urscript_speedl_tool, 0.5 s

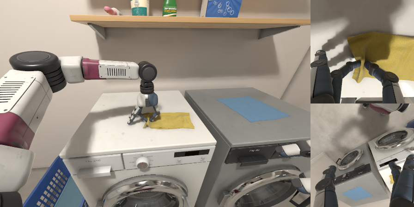R 283 160 67, 6 99 16, -95 0 32, 126, tips 0 -76 145, 23 102 130, 0 74 146, -23 102 130. L -33 344 470, 1 100 0, 100 -1 3, 6, tips 0 13 143, 23 -91 139, 0 -10 144, -23 -90 139. Camera 1210, 0 48 88, 100 0 0

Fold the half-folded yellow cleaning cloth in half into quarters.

speedl(in_tool([0.000, 0.000, 0.000, 0.00, 0.00, 0.00]), a=5) # right
rq_move(0) # right
set_thumb([0.000, 0.000, 0.000]) # right
set_index([0.000, 0.000, 0.000]) # right
set_middle([0.000, 0.000, 0.000]) # right
set_ring([0.000, 0.000, 0.000]) # right
speedl(in_tool([0.000, -0.001, -0.006, 0.00, 0.00, 0.00]), a=5) # left
rq_move(251) # left
set_thumb([0.000, -0.006, -0.001]) # left
set_index([0.000, 0.000, 0.000]) # left
set_middle([0.000, 0.006, -0.001]) # left
set_ring([0.000, 0.000, 0.000]) # left
